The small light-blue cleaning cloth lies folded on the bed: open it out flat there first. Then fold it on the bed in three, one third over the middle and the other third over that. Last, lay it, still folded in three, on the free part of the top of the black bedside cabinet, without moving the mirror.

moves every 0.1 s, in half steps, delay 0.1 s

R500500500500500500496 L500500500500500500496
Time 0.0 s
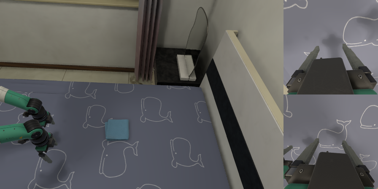C550 R397732335500600500500500400080e364627306 L374752377500600500499500400080e335643376

R506508498505496492500 L513494494499502491500
R518518495513492483489 L532482487498508478493
R520522483518486472500 L543468478496512467500
R516518469519482467493 L541452471494516464493
R503506453516480466500 L536438467494518464500
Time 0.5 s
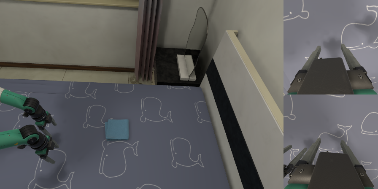C550 R399734333511599508506507400063e359632301 L379748374513599498494499400063e330644375

R491490442513478465494 L527426464494518464493
R479468433510478463500 L521414463494520464500
R468448428509478461494 L515404460494520464494
R463430427506480461500 L510396460495520465500
R460416430502482463494 L507392462493520467495
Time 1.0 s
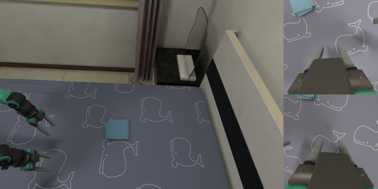C550 R396729320535592520525512404050e333643279 L384730366538592489479497402049e311641376

R461404435502486466500 L502390466492518469500
R460398440498488468496 L498392468493516471496
R463394445498488471500 L497396469496516474500
R464390452498488471500 L496400472497516476500
R475412464498492478500 L497422481495512482500
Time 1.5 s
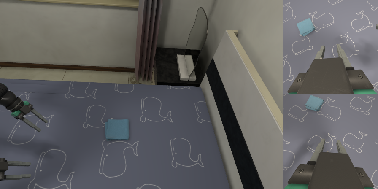C550 R386707306553581525538504407040e306639262 L384706359555581479466499406040e295635380

R484450479499496487500 L497456488
R497482492 L500484496
hold
hold
hold
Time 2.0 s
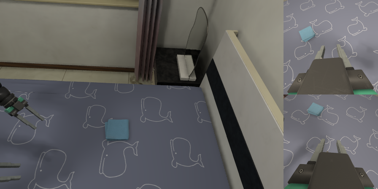C550 R384698302559577526540500409040e296634258 L384698357559577475462500407040e290633381

hold
hold
B505504500
B512510501
B521517502
B529523503
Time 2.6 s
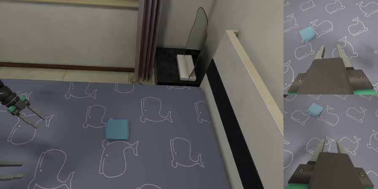C550 R387698305559577526541500409040e298634259 L387698360559577476462500407040e292633383

B536529504
B541534504
B546538505
B550541505
B552543505
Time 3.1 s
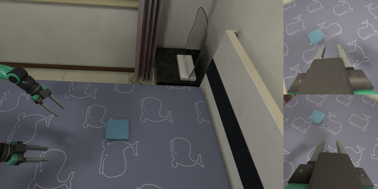C550 R408698323558577527542500409040e319634275 L408698378560577477464500407040e311633398

B553544505
B553543506
B551542505
B548539505
B543536504
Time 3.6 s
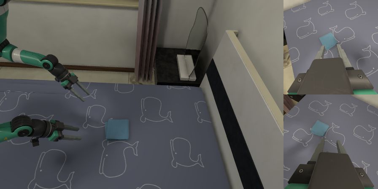C550 R437698348558577528544500410040e348634298 L435698402560577478465500406040e337633421

B538531504
B532526503
B525520503
B517514502
B508507501
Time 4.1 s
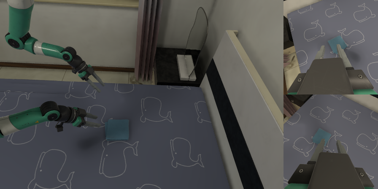C550 R455698364557577529545500411040e368634314 L452698418560577478467500406040e355633437

hold
hold
hold
hold
hold
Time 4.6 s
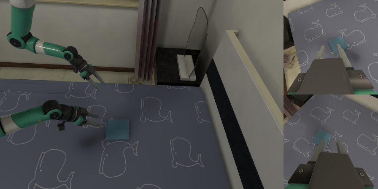C550 R455698365557577529545500411040e370634316 L452698419560577478467500406040e357633439

hold
hold
R500506500 L500506500
R500514500e500514500 L500514500e500514500
R500526500e500528500 L500526500e500528500
R500536500e500540500 L500536500e500540500
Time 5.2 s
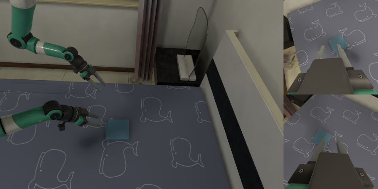C550 R455699365557577529545500411040e370635316 L452700419560577478467500406040e357633439

R500546500e500546500 L500546500e500546500
R500556500e501550502 L500556500e502550499
R500562500e503552501 L500562500e503552501
R500558500e501552502 L500558500e502552499
R500554500e500552500 L500554500e502552499
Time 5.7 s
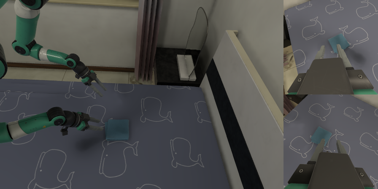C550 R455711365557577529545500411040e370645316 L452711419560577478467500406040e358643439

R500552500e500552500 L500552500e500552500
R500552500e500552500 L500552500e500552500
R500550500e500550500 L500548500e500550500
R500550500e500550500 L500550500e500550500
R500548500e500550500 L500548500e500550500
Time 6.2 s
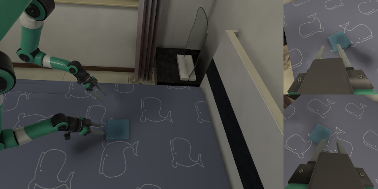C550 R455723365557577529545500411040e370656316 L452723419560577478467500406040e358655439

R500550500e500550500 L500552500e500550500
R500548500e500550500 L500548500e500550500
R500552500e500550500 L500550500e500550500
R500550500e500550500 L500548500e500550500
R500550500e500550500 L500550500e500550500
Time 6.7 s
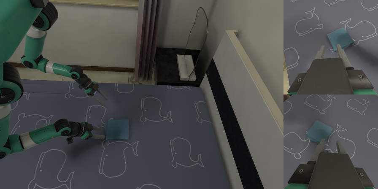C550 R455734365557577529545500411040e370668316 L452734419560577478467500406040e358666439

R500550500e500550500 L500550500e500550500
R499550498e500550500 L500550500e500550500
R500550500e499550498 L500550500e500550500
R500548500e499550498 L500548500e500550500
R500548500e499550498 L500548500e500550500
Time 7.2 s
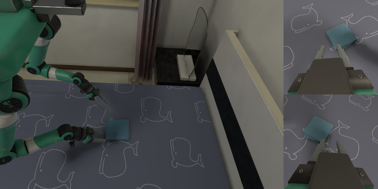C550 R455745365557577529545500411040e370679316 L452745419560577478467500406040e358677439

R500548500e500550500 L500550500e500550500
R500548500e500550500 L500550500e500550500
R500550500e500550500 L500550500e500550500
R500546500e499550498 L500544500e498550501
R500538500e496550498 L500538500e496548500
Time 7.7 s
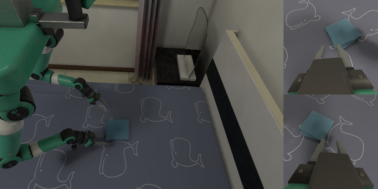C550 R455756365557577529545500411040e370690316 L452756419560577478467500406040e358689439

R500526500e496536498 L500528500e497536499
R500516500e499522498 L500516500e499522498
hold
hold
hold
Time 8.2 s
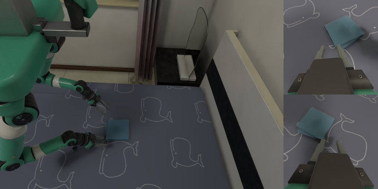C550 R455761365557577529545500411040e370697316 L453761419560577478467500406040e357696439

R504512519499500503500 L504516479501496502500
R507522537 L511530455502494503500
R514530552498500504500 L520536438502492503500
R516542560 L526548428502486503500
R514558561498502504500 L524562420499478503500
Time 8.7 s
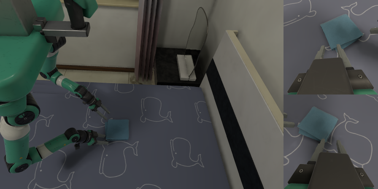C550 R457765371556578528545500411040e376700315 L455766412559578482470500405040e365698450

R508560546 L516560436498480501500
R505550525 L509548463
R498530508 L500530488
hold
hold
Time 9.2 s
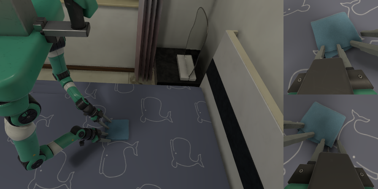C550 R458775378556579527544500410040e387704319 L457776402561578488480500402040e382704451

R500500500500498500460 L497502499501500502490
L497502499501500502490
L497502499500500500490
L500502500500500500490
L500502500500500500490
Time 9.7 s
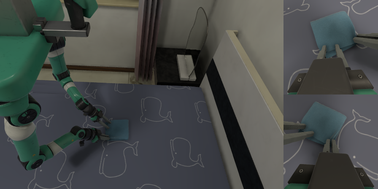C550 R458775379555579528545500411004e387704319 L457777402561579488480500402023e382704451

L500500500500500500490
L500500500500500500490
L500500500500500500490
L500502500500500500494
L499502498500500500494
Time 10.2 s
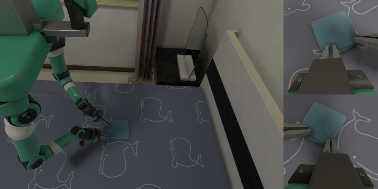C550 R458775379555579528545500411004e387704319 L457776402561579488480500402005e382704451

hold
L500502500
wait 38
L500500500
R503488498500498500500 L504488500500504500500
R509472500500494500500 L510472501499506498500
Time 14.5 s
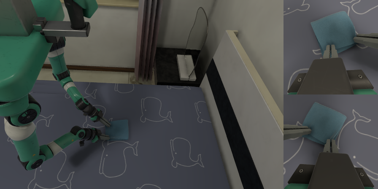C550 R458775379555579528545500411004e387704319 L457777402561579488480500402004e382704451

R513460499500490500500 L514460501498510497500
R516456500500490500500 L514456501499510494500
R512468500500492500500 L510466501500508496500
R506482499 L505482502
R502494499
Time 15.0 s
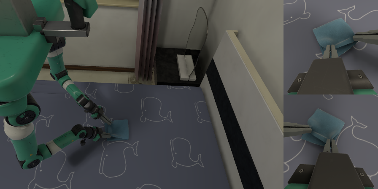C550 R461768379553579531550500413004e384703320 L459769402562577483474500404004e379703451

hold
hold
R495514498500504500500 L496514500501496502500
R490528499500508500500 L490526499502492503500
R486536499500510500500 L486536499502490503500
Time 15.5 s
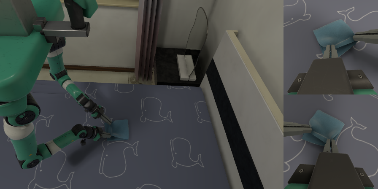C550 R461767379553579531550501413004e384703320 L460769402562577483474500403004e378703451

R486534499500510500500 L487536501500490504540
R490524499 L489524501
L494512501501496502500
hold
hold
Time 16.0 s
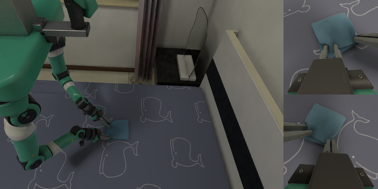C550 R458774378555579528545500411004e386703319 L457775402561579487480500402028e382703451

hold
L502500499
L503508498
L507514496
L505512497
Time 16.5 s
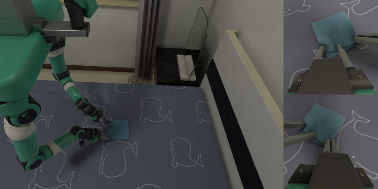C550 R458774378555579528545500411004e386703319 L457776402561579488480500402044e382704451

L503506498
hold
R500500500 L502502499498500501490
L501502497498500501490
L502502499500500500490
hold
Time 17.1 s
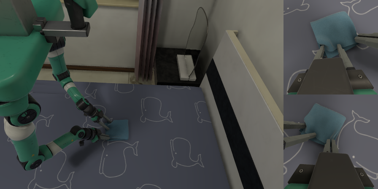C550 R458774378555579528545501411004e386703319 L458777402560579488480500402044e382704450

hold
hold
hold
L500502500501500502490
L500502500501500502490
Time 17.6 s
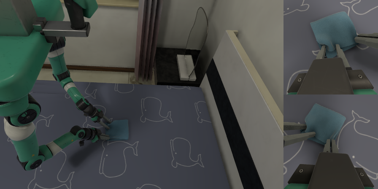C550 R458774378555579528545501411004e386703319 L458777401561579488480500402034e383704450

L500502500500500500490
L500502500500500500490
L498502501500500500492
L499502503500500500492
L498502504501500502495
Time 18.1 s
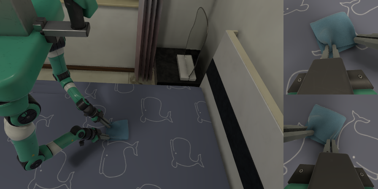C550 R458774379555578528545501411004e386703319 L458777401560579487480499402010e383704450

L498502504503500501495
hold
R500498496 L500500504
R503488498497498499500 L503486505502504499500
R508476498497494499500 L506470506501506497500
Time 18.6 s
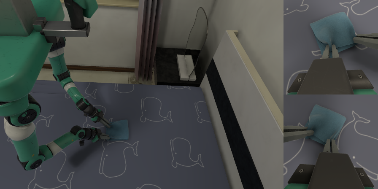C550 R458774379555578529545501411004e386703319 L458777401560579487480500402008e383704450

R512466498498490501500 L508458507500510496500
R514466497498490501500 L509456508499510494500
R510476497 L507468508
R504488495497496499500
hold
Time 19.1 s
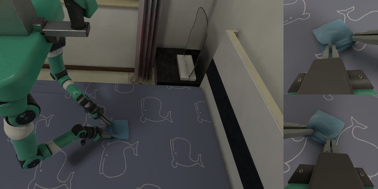C550 R461767379553579532550501413004e384703320 L460769401562577482474499404008e378703451

hold
hold
R526474497502508495500 L527472508502500496500
R556448498505514488500 L555446508501500493500
R585436500505514485500 L586434509501500490500
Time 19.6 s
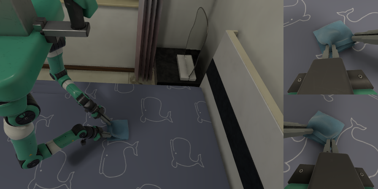C550 R462766379554578532550501413004e384703320 L461767401562576482473499404008e378703451

R601442500505508488500 L600442510500500491500
R608458501503504489500 L607454510500500491500
R611470501502502492500 L612466510500498491500
R613484500 L612482510501494493500
R613496500 L612496510503492498500
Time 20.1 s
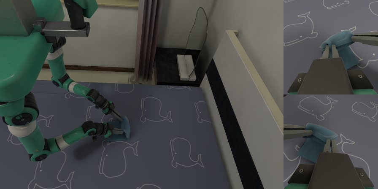C550 R483755380562571532545501411004e392706330 L482756402567572480473499404008e385706440

R611514501496500505500 L612512510504490502500
R606528500493500508500 L607524510504490507500
R590544500490500515500 L591540510505492513500
R573554500489502518500 L572552510505494518500
R552562498487502521500 L552562507507498524500
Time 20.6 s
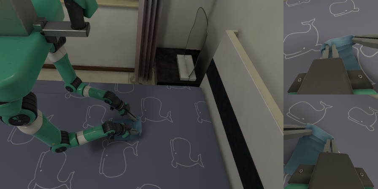C550 R507758381560574531545501411004e413705340 L506759403566573485479499402008e407706431

R537562497489502520520 L536562507506498527516
R520544495492500514500 L521542504
R509522495495500507500 L507520505503500510500
L498506501502500503500
hold
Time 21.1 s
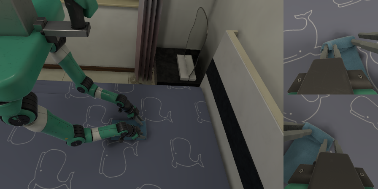C550 R515769381551582526545501410024e429701345 L514769404555582488480500402023e423701427

hold
R498498501499502498504 L498498501499502498500
R477490508502510492500 L467488503498512492500
R453482515505518488508 L428480507497524486500
R435480523507522484500 L396480506497528486500
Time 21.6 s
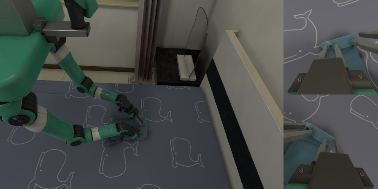C550 R514769381552582524543500410028e427701345 L513769404556582487478500402024e421702428

R431484525506520487515 L384486502498524488500
R439494530 L384498494499514494500
R444504532502506496515 L384508490
R445512533 L378516489499502503500
R447514532 L384516490500502504500
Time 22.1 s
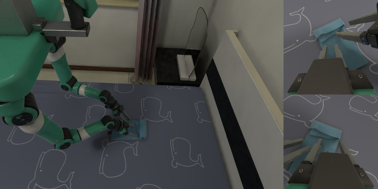C550 R500766387561577520531500405065e412705343 L488767405559578478464500407024e394707435

R463510523 L418512494
R485504513500498500500
hold
hold
R500500500
